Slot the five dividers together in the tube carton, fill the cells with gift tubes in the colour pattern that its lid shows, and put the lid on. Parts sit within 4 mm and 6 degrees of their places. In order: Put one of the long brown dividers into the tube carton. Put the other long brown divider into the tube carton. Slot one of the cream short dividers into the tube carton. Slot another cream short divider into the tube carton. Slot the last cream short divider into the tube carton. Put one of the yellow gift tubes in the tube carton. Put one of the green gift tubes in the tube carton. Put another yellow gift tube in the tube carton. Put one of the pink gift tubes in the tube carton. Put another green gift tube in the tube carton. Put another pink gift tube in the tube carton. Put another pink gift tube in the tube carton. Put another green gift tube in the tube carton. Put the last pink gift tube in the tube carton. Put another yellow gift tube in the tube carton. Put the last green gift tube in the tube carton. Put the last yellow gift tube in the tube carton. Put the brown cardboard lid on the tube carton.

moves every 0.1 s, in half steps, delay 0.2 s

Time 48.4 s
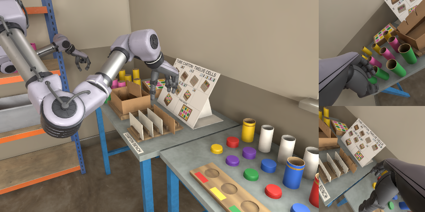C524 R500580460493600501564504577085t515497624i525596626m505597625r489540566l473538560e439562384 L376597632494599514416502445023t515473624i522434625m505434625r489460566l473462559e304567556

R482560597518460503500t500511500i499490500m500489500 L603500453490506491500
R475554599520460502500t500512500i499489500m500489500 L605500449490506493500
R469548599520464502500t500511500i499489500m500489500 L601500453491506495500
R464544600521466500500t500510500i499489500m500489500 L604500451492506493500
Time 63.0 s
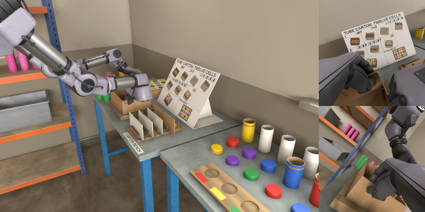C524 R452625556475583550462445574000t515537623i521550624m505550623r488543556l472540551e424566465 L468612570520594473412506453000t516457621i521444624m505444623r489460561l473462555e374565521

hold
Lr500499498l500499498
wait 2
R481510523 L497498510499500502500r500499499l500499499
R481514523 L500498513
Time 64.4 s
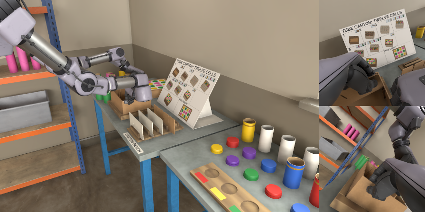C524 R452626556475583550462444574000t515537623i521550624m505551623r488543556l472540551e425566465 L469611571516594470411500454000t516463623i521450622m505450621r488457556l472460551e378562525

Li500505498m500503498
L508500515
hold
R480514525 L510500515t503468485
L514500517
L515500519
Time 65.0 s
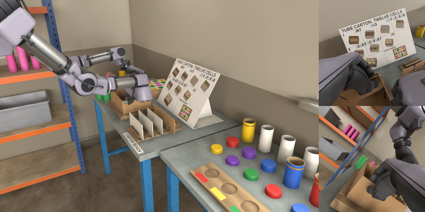C524 R452626556475583550462444574000t515537623i521550624m505551624r488543556l472540551e425566465 L470611572515594470411499454000t516466624i521453622m505452620r488457556l472460551e379560526

L515500519
Lm500501500
hold
L512502516i500501499
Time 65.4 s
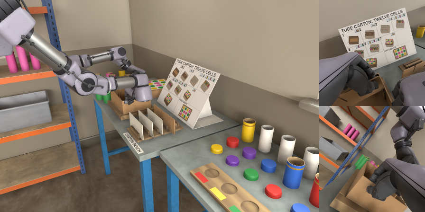C524 R453626556475583550462444574000t515538623i521550624m505551624r488543556l472540551e425565465 L471611572514594470411499454000t515469624i520455621m505455619r488457556l472460551e380559527

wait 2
L513500519
L517500520
R480514525 L519500520
L519500520t504462484
hold
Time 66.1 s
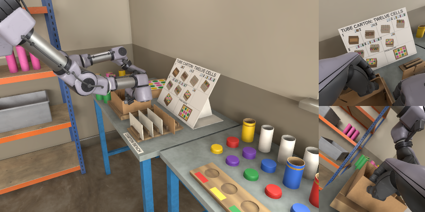C524 R452626556476583550462444574000t515538623i521550624m505551624r488543556l472540551e425565465 L471611572514594469411498454001t515472625i520456620m505455619r488457556l472460551e380558528

R500496513500500500500 L500496513500500500500
hold
R499500512502500501500 L505496512
R495508509 Lt503467485
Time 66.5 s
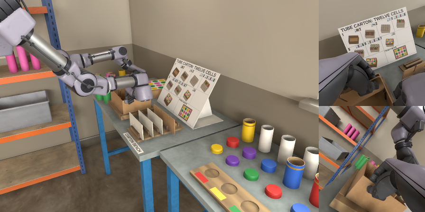C524 R453624556476584549462445574000t515539623i521552625m505552624r488543556l472540551e424566465 L471611573513594469411497454000t516466624i520454621m505454620r488457556l472460551e381558528

hold
hold
R496508507 L505500506503500497500
R496508505503500503500 L497502503504500495500
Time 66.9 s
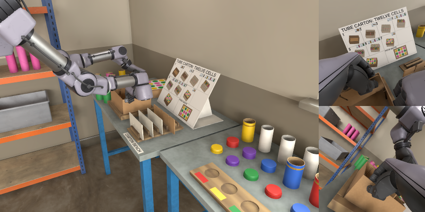C524 R453624556476583550462445574000t515539623i521552625m505552624r488543556l472540551e424566465 L471611573513594469411497454000t516466624i520453621m505453620r488457556l472460551e380558528

R495508503505500504500 L494504500504500495500i500504498
R496506501 L490504499504500495500t503469486i500506497m500504498
R496504501503500503500 L492506500t502471487m500505497
R496504501 L492506500t502476490
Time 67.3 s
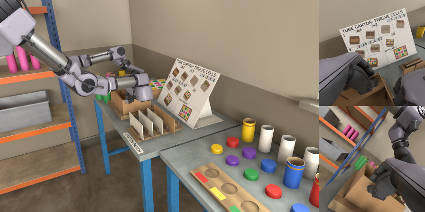C524 R453625556475582551463443573000t515540623i521553625m505552625r488543556l472540551e425566464 L470611573515594470411500455000t517463624i521451622m505451621r488457556l472460551e379560526

L496506501501498498500t501489496i500504498m500503498
Lt500501500i500501500m500501500
L498504499500500500500i500499500m500500501
L498504499t500501500m500499500
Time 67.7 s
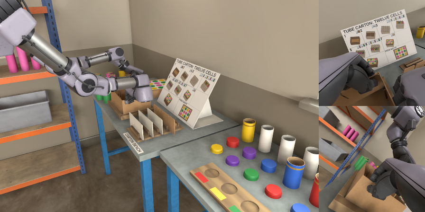C524 R453625556474582551463443573000t515540623i521553625m505553625r488543556l472540551e425566464 L469611573517594471411502454000t517463624i521450622m505450621r488457556l472460551e377562525

Li500499500m500499500
Lt500501499i500498500m500498499
Lt499506500i501493501m500493501r500501502l500501501
Lt499508500i501487502m500488503r500501505l500501504
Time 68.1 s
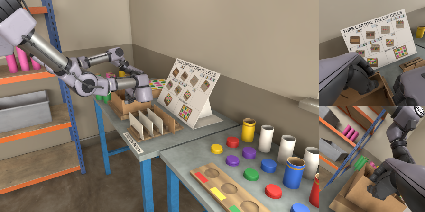C524 R453625556474582551463443573000t515540623i521553625m505553625r488543556l472540551e425566464 L469612572517594471411502454002t517465624i521448622m505448621r488457556l472460551e377563525

Lt499506500m500489503r500503506l501502505
Lt499502501i501494502m500493503r500502506l500502505
Li500498501r500501505l500501504
Li500499501m500498501r500500504l500500503
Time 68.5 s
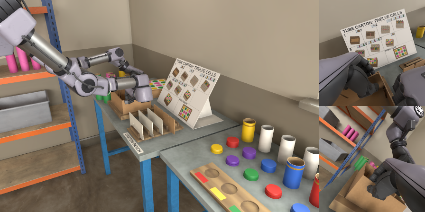C524 R453625556474582551463443573000t515540623i521553625m505553625r488543556l472540551e425566464 L468612572517594471411502454021t516472624i522436624m505437624r489460561l473462555e377563525

hold
Ll500500501
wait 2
L487498521506500502500
L475496543510500503500
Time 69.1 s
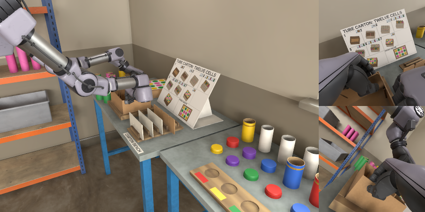C524 R453625556474582551463443573000t515540623i521553625m505553625r488543556l472540551e425566464 L468612572517594471411502454022t515472625i522434626m505434625r489460566l473463559e377563525

L459496569516500503500
L450498585520500504500
L447500595519500506500
L446504597519500506500
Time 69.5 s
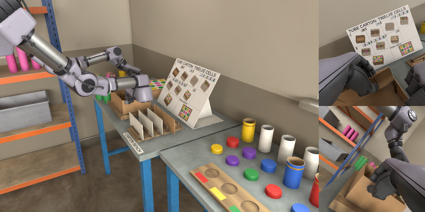C524 R453625556474582551463443573000t515540623i521553625m505553625r488543556l472540551e425566464 L463611582515596479411504455022t515472625i522434626m505434625r489460566l473463559e375564528

L450510594517500507500
L453516588515500506500t500497500i500503500m500502500
L465512569509500505500t500493500i499506500m500505500
L475508549508500502500m500505500
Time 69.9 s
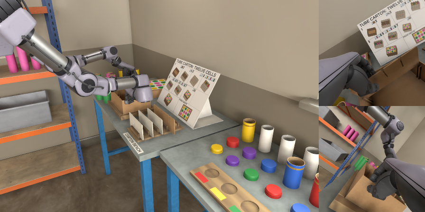C524 R453625556474582551463443573000t515540623i521553625m505553625r488543556l472540551e425566464 L452612602511599491411506455022t515472625i522434626m505434625r489460566l473463559e370563537

L486506525i500504500m500505500
L495504509t500493498i500504499m500503499
Rt505527487i499483492m500486491 Lt500499500i500501500m500502500
Lt500498500i500502500
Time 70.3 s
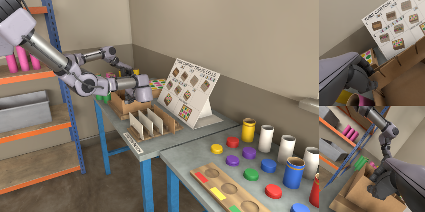C524 R453625556474582551463443573000t515540623i521553625m505553625r488543556l472540551e425566464 L447614611509599495411506456010t515465625i522441626m505440625r489460566l473463559e368561544

Lt500501500i500504500m500504500
Li499506500m500505500
Li499506500m500505500
Lm500505500
Lt500494499i500504499m500502499
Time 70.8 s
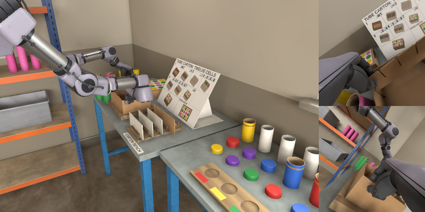C524 R453625556474582551463443573000t515540623i521553625m505553625r488543556l472540551e425566464 L448614611509599495411506456004t515464624i521445626m505444625r489460566l473463559e368561544

Lt502482494i499509496m500507496r500500498l500500498
Lt503472488i499514493m500511493r500500497
Lt504470485i499516492m500513492l500500497
R498500501 L498502501i499517492r500500497
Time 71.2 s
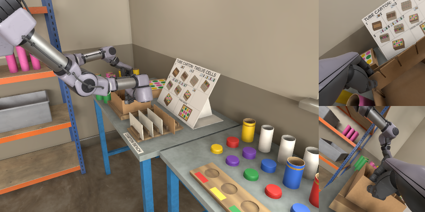C524 R453625556474582551463443573000t515540623i521553625m505553625r488543556l472540551e425566464 L448614611509599495411506456000t515462624i521448626m505448625r489460565l473463559e368561544

R495502503 L497504503m500513493r500500497l500500498
L494508505499500498500l500500498
R495504503 L494510505497500495500r500500497l500500498
L494508505
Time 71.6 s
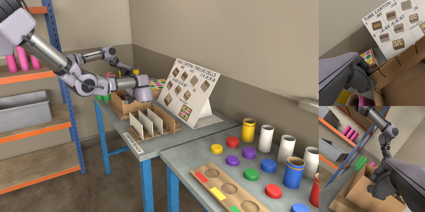C524 R453625556474582551463443573000t515540623i521553625m505553625r488543556l472540551e425566464 L447615611509599495411506456000t515460623i521448625m505448624r489460561l473463556e367562544

R496502501 Lr500499497l500499498
hold
hold
R496502507 Lr500499499l500499498
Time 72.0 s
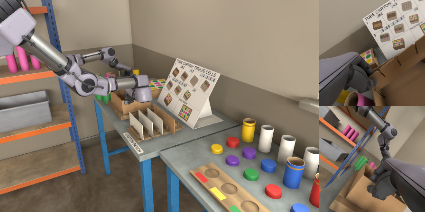C524 R452626556474582551463443573000t515540623i521553625m505553625r488543556l472540551e425566464 L447616611512599494411508456000t515460623i521448625m505448624r488459558l473462553e366562544

R494504513
R492504519
R489504524 Lr500499499l500499499
Rt504528487i499485493m500487493 L501496502
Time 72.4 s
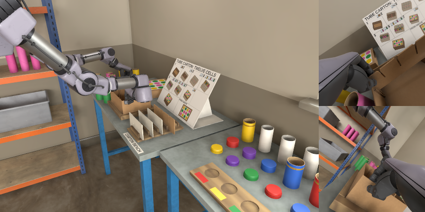C524 R452626557474582551463443573000t515540623i521553625m505553624r488543556l472540551e425565465 L447616611512599494411508456000t514460623i521448625m505448624r488458556l472461551e366562544

L501492502498500499500
R489506522 L499488502
L498486501
L498484501
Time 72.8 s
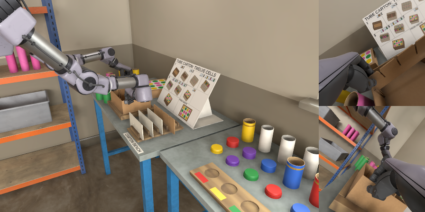C524 R452626557474582550463443574000t515539623i521552625m505552624r488543556l472540551e425565466 L447616611512599494411508455000t514460623i521448625m505448625r488457556l472460550e366562545

L496484499t506473487i498519491m500514491
L494482498t505472486i499518491
L492482498
L494484500
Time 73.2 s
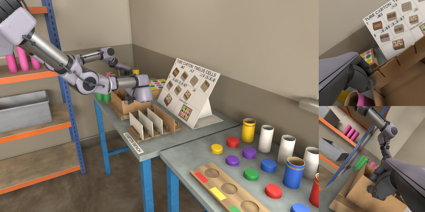C524 R452626557474582550463443574000t515539623i521552625m505552624r488543556l472540551e426565466 L446615611512599494411508455000t514458623i521446626m505446626r488457555l472460550e366562544

hold
hold
L495484503
L496480501
L496476501
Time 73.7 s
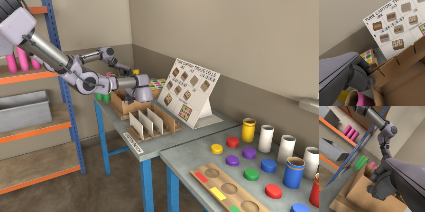C524 R452626557474582550463443574000t515539623i521552625m505552624r488543556l472540551e425565466 L446615610512599494411508455000t514455622i521443627m505444626r488457555l472460550e365563544

L495476503
R488506526
L498480508
L505480510
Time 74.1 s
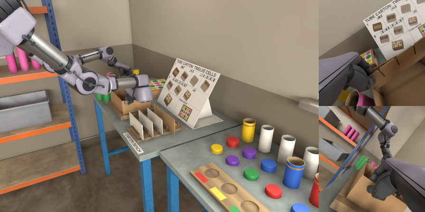C524 R452626556474582550463443574000t515539623i521552625m505552624r488543556l472540551e425565465 L445614609512599493411508455000t514455622i521443627m505443627r488457555l472460550e365564543

L511480514
L513480514
L514480517
L512480516
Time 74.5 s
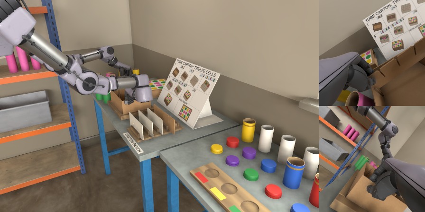C524 R452626556474582550463443574000t515539623i521552625m505552624r488543556l472540551e426565466 L446614610511599493411507455000t514456622i521444626m505444626r488457555l472460550e366563544

Li498518492m500515492
hold
hold
R482506526 L510480515
R478508527 L514480517t505472485i499516493m500513492
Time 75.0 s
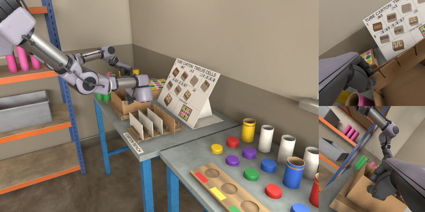C524 R452626556474582550463443574000t515539623i521552625m505552624r488543556l472540551e426565466 L447614610511599493411507455000t514458623i521446626m505447626r488457555l472460550e367561545

R476510526 L518478518
R474510526 L519476520i499514494m500510494
R472510525 L521476521
R470510524 L519478520t506467485i499514494m500510494
